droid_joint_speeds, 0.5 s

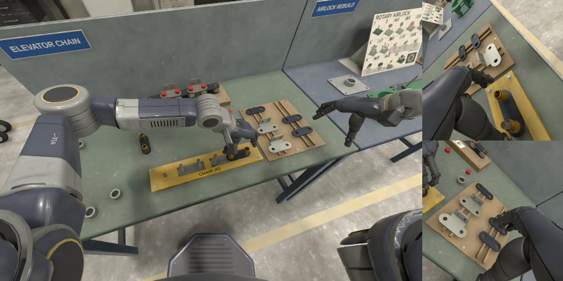R joints 85 68 -60 104 83 -87 -15, 432 -369 1042, 0 0 -100, 90 43 0, 96, tips 15 -12 123, 21 106 124, 4 106 125, -13 107 122, -28 104 102. L joints 14 84 -99 91 76 -45 10, 440 -104 929, 3 1 -100, -32 95 0, 96, tips 15 9 124, 24 -104 125, 6 -104 125, -10 -40 64, -22 -40 58. Torso joints 586. Base. Head 0 54. Camera 107 -2 1437, 58 0 -81, 0 -100 0

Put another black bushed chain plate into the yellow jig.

[-0.01, 0.03, 0.02, -0.01, 0.02, -0.01, 0.01, 0.00, 0.000, 0.000, 0.000, 0.000, 0.000, 0.000, 0.000, 0.000, 0.000, 0.000, 0.000, 0.000, 0.000, 0.000, 0.000, 0.02, 0.39, 0.35, 0.04, 0.44, -0.33, -0.06, 0.00, 0.000, 0.000, 0.000, 0.000, 0.000, 0.000, 0.000, 0.000, 0.000, 0.000, 0.000, 0.003, 0.001, 0.002, 0.003, -0.010, 0.000, 0.000, 0.000, 0.00, 0.00]
